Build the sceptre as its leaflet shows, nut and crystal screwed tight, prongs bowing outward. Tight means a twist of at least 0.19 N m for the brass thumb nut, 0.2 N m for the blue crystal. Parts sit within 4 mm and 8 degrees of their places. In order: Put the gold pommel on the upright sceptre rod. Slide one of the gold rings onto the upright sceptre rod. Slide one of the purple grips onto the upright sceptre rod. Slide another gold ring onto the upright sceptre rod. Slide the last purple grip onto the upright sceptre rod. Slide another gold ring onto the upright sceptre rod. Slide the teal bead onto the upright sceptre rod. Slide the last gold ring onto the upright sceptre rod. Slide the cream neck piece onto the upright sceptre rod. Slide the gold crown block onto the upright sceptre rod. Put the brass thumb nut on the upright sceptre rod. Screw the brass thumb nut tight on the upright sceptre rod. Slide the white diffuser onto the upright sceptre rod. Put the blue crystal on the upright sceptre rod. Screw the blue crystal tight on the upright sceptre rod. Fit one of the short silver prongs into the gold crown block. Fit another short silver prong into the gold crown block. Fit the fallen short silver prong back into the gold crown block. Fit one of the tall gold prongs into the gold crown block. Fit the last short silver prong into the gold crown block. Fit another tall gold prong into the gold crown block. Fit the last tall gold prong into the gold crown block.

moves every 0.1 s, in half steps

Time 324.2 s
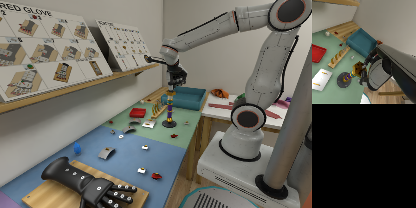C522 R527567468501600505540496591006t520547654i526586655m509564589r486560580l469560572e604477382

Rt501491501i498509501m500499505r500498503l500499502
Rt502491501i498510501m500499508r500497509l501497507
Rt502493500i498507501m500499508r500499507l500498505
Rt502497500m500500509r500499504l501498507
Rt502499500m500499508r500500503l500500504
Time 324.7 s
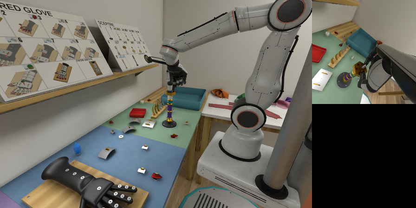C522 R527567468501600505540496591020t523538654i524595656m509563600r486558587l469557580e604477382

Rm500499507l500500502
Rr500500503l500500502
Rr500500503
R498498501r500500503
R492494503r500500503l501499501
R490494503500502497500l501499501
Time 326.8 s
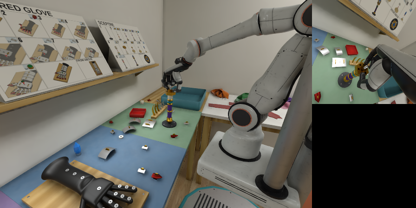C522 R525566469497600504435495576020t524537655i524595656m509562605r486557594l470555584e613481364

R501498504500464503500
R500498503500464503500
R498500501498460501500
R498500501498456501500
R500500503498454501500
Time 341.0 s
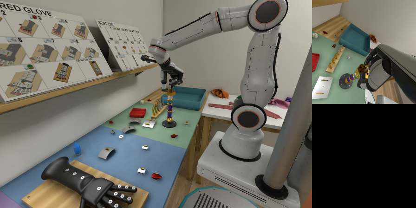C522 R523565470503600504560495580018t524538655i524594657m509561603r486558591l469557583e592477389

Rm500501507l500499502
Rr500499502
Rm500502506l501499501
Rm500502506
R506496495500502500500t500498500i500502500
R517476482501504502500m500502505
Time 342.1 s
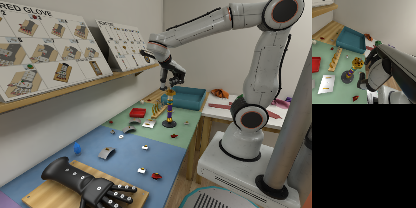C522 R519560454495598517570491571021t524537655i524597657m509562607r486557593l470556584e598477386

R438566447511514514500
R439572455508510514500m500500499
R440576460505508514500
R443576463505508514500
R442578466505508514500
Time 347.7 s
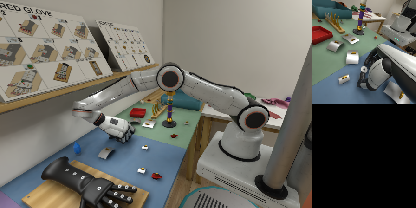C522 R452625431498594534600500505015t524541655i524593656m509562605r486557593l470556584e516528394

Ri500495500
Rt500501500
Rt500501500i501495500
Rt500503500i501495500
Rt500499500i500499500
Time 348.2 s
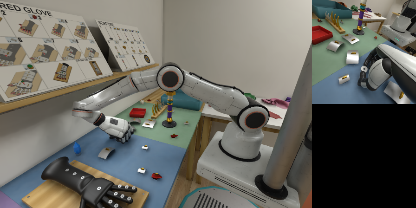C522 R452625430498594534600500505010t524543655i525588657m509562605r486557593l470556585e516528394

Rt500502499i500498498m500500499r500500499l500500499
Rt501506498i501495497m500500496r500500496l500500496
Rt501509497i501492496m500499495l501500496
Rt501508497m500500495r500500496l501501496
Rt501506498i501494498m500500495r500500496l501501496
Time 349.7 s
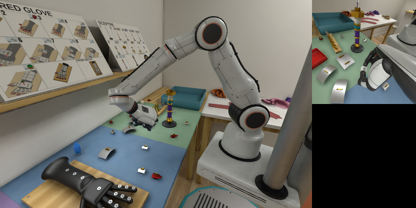C522 R487605437485589543598507519009t525544654i526586657m509563589r486560580l469559572e550490391

R567418537500504497500i501491496
R563416541499506496500
R558414541499508496500
R555412544499508496500
R553412545498508494500
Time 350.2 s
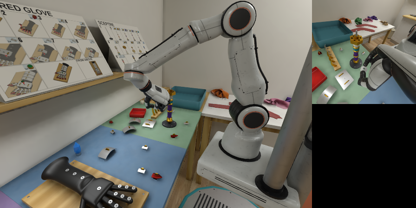C522 R504582447487590541598506516009t525544654i525586657m509564589r485561580l469559572e571481392

R552414546498510494500
R553412551498510494500
R552418553495510494500
R553422558495510494500
R548434561495508494500
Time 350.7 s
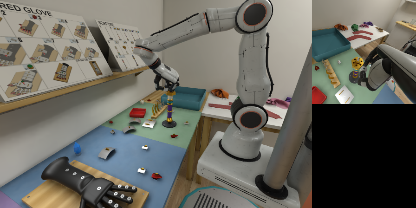C522 R518560460493593537600504509009t525544654i525586657m509564589r485561580l469559572e583478392

R542452556496506495500
R529484543496506495500
R519504528
R508508514
Rt500508497i501492496
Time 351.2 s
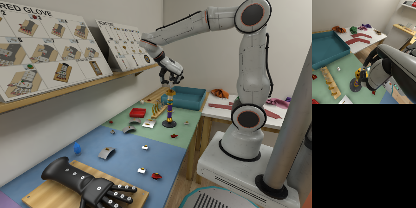C522 R525556470497594533600501506009t525544654i525586657m509564589r485561580l469559572e583478394

Rt500505498i501495498r500501499
Rt500504498i501496498r500501500
R502500499
R503504498m500500501
R502508496l501500501
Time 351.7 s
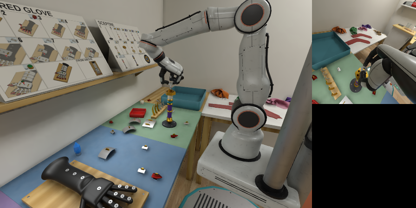C522 R525556470497594534600501506010t524544654i525586657m509564589r486561580l469559572e583478394

R500508497
R500508500
R501508502
R503510500
R503510500
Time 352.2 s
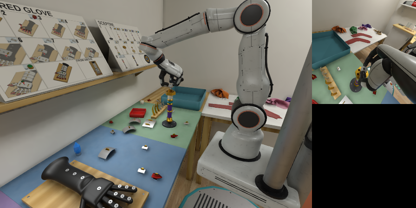C522 R525559469497594534600501506010t524544654i525586657m509564590r486561580l469559573e582478394

R502508499
R502508499
R502510499
R503510500
R503508500
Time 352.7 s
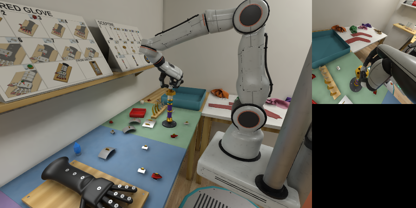C522 R525562469497594534600501506010t524544654i525586657m509564590r486561580l469559573e582478394

R501508502
R500508500
hold
hold
Rr500499500
R503500500t501502502i500499502
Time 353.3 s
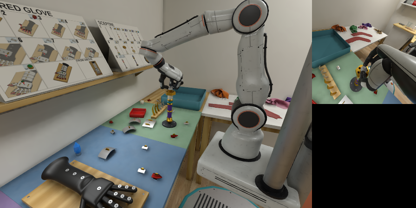C522 R525564469497594534600501506010t524544654i525586657m509564590r486561580l469559573e581478394

Rt502490514i497515516m500499503r500499501
Rt499469522i495541522m500499508r500499502l501499502
Rt496451519i497551516m500499512r500497509l502497504
Rt498457508i499545503m500498511r500498507l501497509
Rt498471499i501521498m500500508l501498508
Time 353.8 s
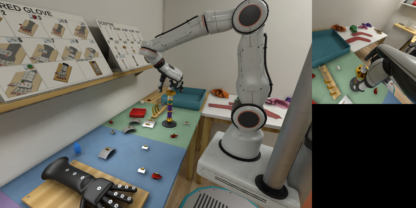C522 R525564469497594534600501506081t522497678i521639678m509562602r486558588l470556578e581478394

R502498499i500509498r500500503l500500505
Rt498494498i500503499r500500503l500500503
Rt499498499r500500503
Rt500504501i500499500r500499504
R499482488500498500500t500510501i500497500
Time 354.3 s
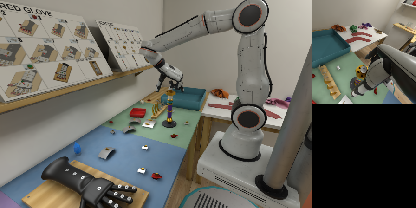C522 R525564469497594534600501506095t521486675i521643678m509562606r486558592l470556584e582478394

R497460472500496500500t500515501i500493500
R480458453499486496500t500513500i500492499
R457474435498474491500t500512500i500493499
R435504429499462488500t500513500i500492499
R427528435500456490500t500514500i500489500
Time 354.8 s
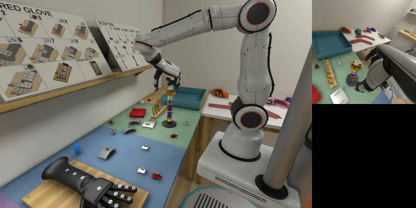C522 R516557456496594533597495524068t522507677i521630678m509562606r486557594l470556584e583478391

R423544440500452490500t500512500i500488500
R425550446501450492500t500510500i500488500
R425554449500448493500t500510500i500488500
R426552451499448496500t500509500i500488500
R426554451498448497500t500509500i500488500
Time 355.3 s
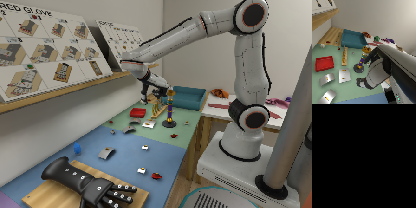C522 R495570441490594532575486564041t522524677i521611678m509562606r486557594l470556584e575479388

R424554452498448497500t500509500i500489500
R425554456500448497500t500503499i500495499m500500499r500500499
R422554456500448497500t500498500i500499500r500501500
R421554457500450497500t500501500i500499500
R420552460500450497500t500508499i500492499m500500499r500500499l500500499
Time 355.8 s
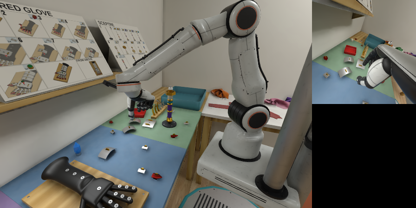C522 R473585428483595526537482591032t521529676i522602678m509562605r486557594l470556584e566482385

R417550459500450497500t500500501i499500500r500500499l501500500
R416548458500450497500t500501500i500499500m500500501r499500500
R415546459500450497500i500503501r500500501l500500501
R415544459499452498500t500501500
R412540458498452497500
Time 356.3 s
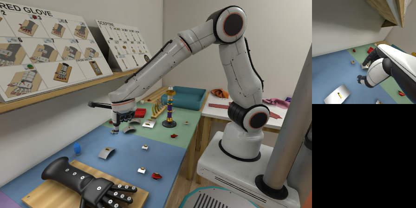C522 R449599417478596518493480598027t522533676i522600678m509562605r486557594l470556585e555487382

R410534460495452496500
R407528462489452496500
R404522464484454495500
R409514468482458493500
R414510472482462493500
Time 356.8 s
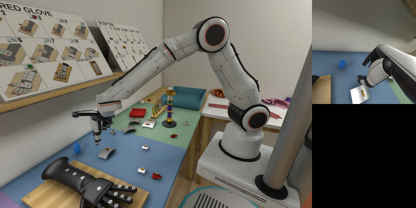C522 R424607405482598500453491588027t522533677i522601678m509562605r486557594l469556585e544494384

R430504477486468495500
R452502486489478498500
R475498494493488500500
hold
hold
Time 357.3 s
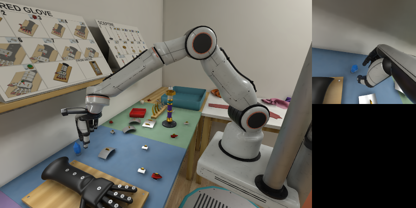C522 R413608401487599490438500579027t522533677i522601678m509562605r486557594l469556585e538498386

R491498492
R480500483
R474504479
R480506483498500501500
R485510486
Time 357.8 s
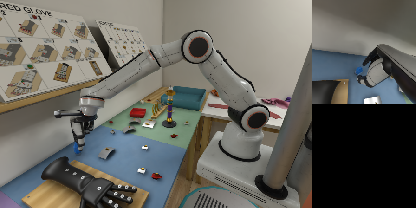C522 R408609397486598489438500578027t522533677i522601678m509562605r486557594l469556585e534502384

R491512492500500503500
R496508495
hold
hold
hold
Rt500503500i500496500
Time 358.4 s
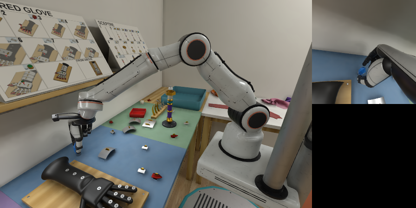C522 R406611396485598489438500578027t522533677i522601678m509562605r486557594l469556585e533503384

Rt500505500i500494500
hold
Rt500504500i500494500
Rt500504500i500494500
Rt500504500i500494500
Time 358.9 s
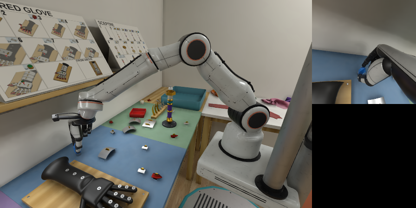C522 R406611396485598489438500578017t522539677i522592679m509562605r486557594l469556585e533503384

Rt499504500i500493500
Rt499504500i500494500
Rt500501500i500497499
Rt501507498i501492497m500500498r500500498l501500499
Rt502514496i502487495m500499495r500500496l501501496
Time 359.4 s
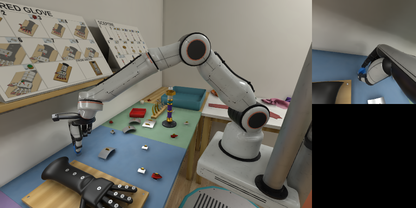C522 R406611396485598489438500578012t521541677i522587678m509562605r486557594l470556585e533503384

Rt502519495i503483495r500500496
Rm500500495r500500496l501501496
R507496502m500500495r500500496l501501497
R523484510503500500500r500500496l501501497
R544474522508498501500m500500496r500501496l500501497
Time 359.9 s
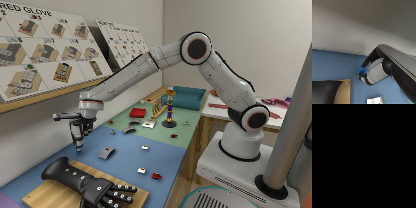C522 R408610397485598490438499579010t522542677i523587678m510562597r486557587l470557578e534502384

R569472533513494500500m500500496r499501496l500500497
R587478540513492500500m500500496r499501496l500500497
R592472546509492498500m500500496r499501496l500501497
R590462548505492496500m500501496l500501497
R587454547504492495500
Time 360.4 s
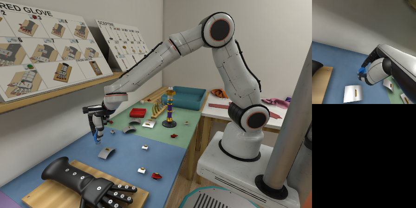C522 R429602408485599498433491574011t522543677i523587678m510562591r486558581l469559574e553488387

R586452548502490496500m500502498r500502498l500501498
R583450548499490496500
R583448548498490494500
R583444548498490494500
R583444548498488494500
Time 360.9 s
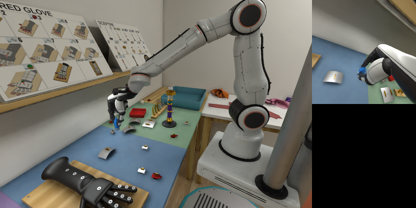C522 R452589421488599497426493567011t522543677i523587678m510564589r486560579l469560572e577479390

R580444548499488496500
R579444549498488497500
R577446550498486497500
R573448548498486497500
R570448547496486498500
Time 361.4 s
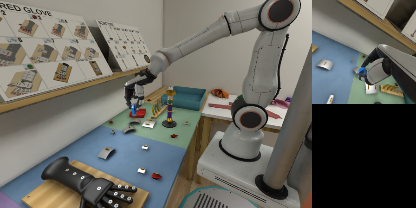C522 R473575434490599495418494557011t522543677i523587678m510564589r486560579l469560572e599477386

R570448547496486498500
R571446549496486498500
R574442552496484498500
R576440555496482498500
R575442557496482498500
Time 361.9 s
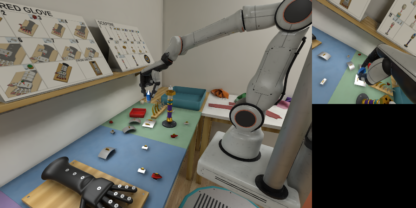C522 R493561447491599491411496545011t522543677i523587678m510564589r486560579l469560572e608478377

R575442557496482498500
R575442557494482499500
R576442558494482499500t503518495r499501500
R574446559495480496500
R571452555495482496500
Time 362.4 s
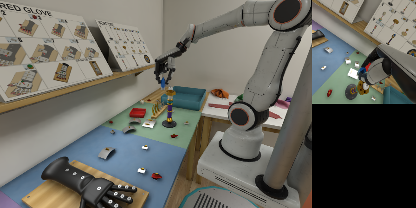C522 R514546461492599486405497530011t522543677i523587678m510564589r485560579l469560572e602478376

R563462551495484496500
R549482539496486498500
R531506525
R513510510498496497500
R502502503
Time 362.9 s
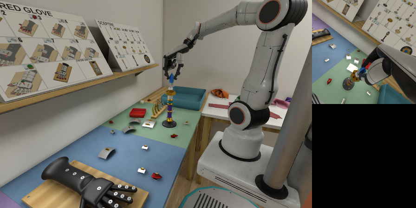C522 R525543469494598483402498521011t522543677i523587678m510564589r485561580l469560572e598477382

hold
hold
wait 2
R500500500
R499500498
hold
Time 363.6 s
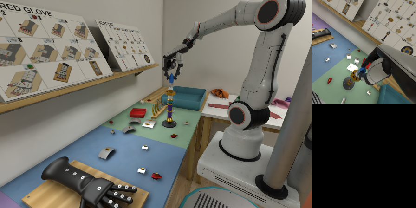C522 R525543470495598483402499521011t522543677i523587678m510564589r485561580l469560572e598477383

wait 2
R500498500
R496498498
R493500498
R496504498
R500508500
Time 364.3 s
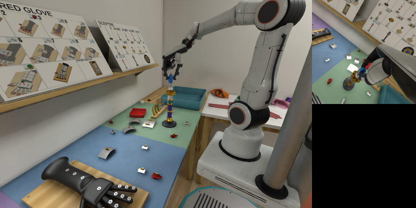C522 R524543469496598483402499520011t522543677i523587678m510564589r485561580l469560572e598477383

R503510500
R502508499
R502508499
R502508499
R500510500
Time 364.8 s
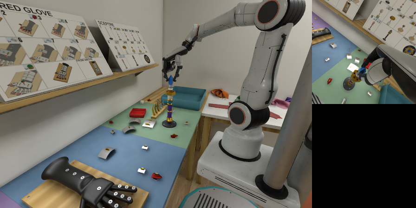C522 R524546469495598483402499520011t523543677i523587678m510564589r485561580l469560572e598477383

R501508502
R500498500
hold
R501500502
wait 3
Rt501512497i501488497
Rt500504499i500497499
Rt500499500i500501500
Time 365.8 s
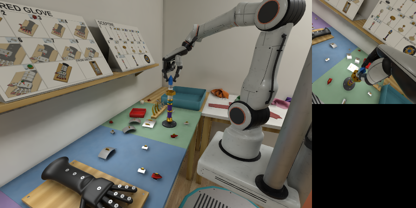C522 R524546469495598483402499520012t523542677i522588679m510564589r485561580l469560572e598477383

Rt500499500i500501500
Rt500498500i500502500
Rt500498500i500502500
Rt499495500i499507500m500500503r500499502l500499502
Ri499505500m500497506r500499505l501498505
Rt499499500m499498511r500498505l502495506
